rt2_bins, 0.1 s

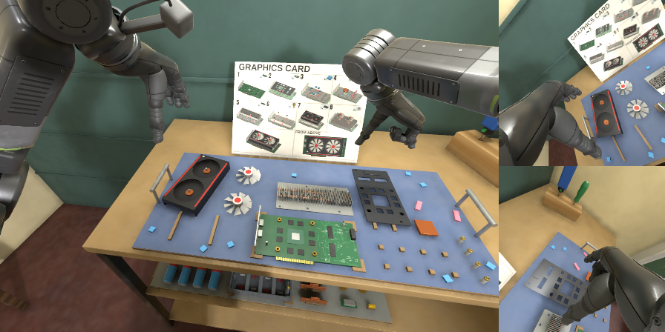R 626 -238 181, 2 0 -100, 0 -100 0, 72, tips 15 -12 123, 15 105 124, 6 44 74, -10 40 66, -21 39 59. L 488 209 302, 0 0 -100, -100 0 0, 96, tips 15 12 123, 21 -106 124, 4 -106 125, -13 -107 122, -28 -104 102. Base. Camera 148 13 516, 73 12 -68, 14 -99 -2

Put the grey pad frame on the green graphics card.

0 128 128 124 128 128 128 69 128 130 129 128 124 129 128 128 128 128 128 128 128 128 128 128 128 128 128 128 128 0 128 128 128 128 128 128 128 128 128 128 128 128 128 128 128 128 128 128
